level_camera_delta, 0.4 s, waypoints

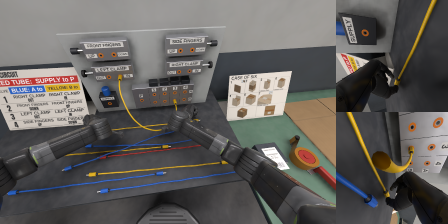R 150 595 483, 69 71 13, -13 -6 99, 11, tips 15 28 124, 15 65 125, 7 43 74, -10 40 67, -22 39 60. L -404 595 409, -71 71 -6, 13 5 -99, 10, tips 15 -29 125, 15 -65 125, 7 -43 74, -10 -40 67, -22 -39 60. Base. Head 0 48. Camera 619, 0 75 67, 100 0 0

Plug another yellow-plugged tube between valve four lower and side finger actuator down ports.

R500514500500499500501t500500500i500500500m500500499r500500499l500500499 L500513500500500500501t500500500i500500500m500500500r500500500l500500499 B500500500
